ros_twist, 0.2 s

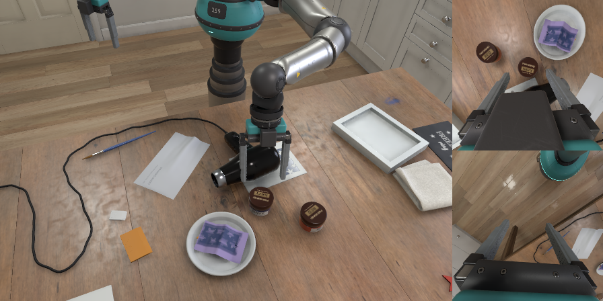R 342 -249 196, 0 0 -100, 0 100 0, 80. L 542 360 116, 25 15 -96, 52 -85 0, 80. Camera 1024 499 744, -60 -29 -74, -45 89 1

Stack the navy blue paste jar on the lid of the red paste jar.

right_twist: {linear: {x: 0.000, y: 0.000, z: 0.000}, angular: {x: 0.00, y: 0.00, z: 0.00}}
right_gripper: {position: 0.080}
left_twist: {linear: {x: 0.005, y: -0.001, z: -0.066}, angular: {x: 0.00, y: 0.00, z: 0.00}}
left_gripper: {position: 0.080}
